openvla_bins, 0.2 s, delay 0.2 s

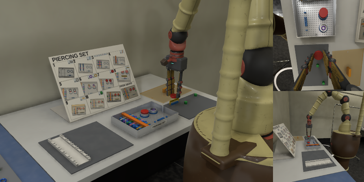R 181 7 1389, -1 92 39, -67 -29 68, 35. Base. Camera 605, 2 -93 -37

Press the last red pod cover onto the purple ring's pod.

103 135 117 128 128 128 50 128 128 128
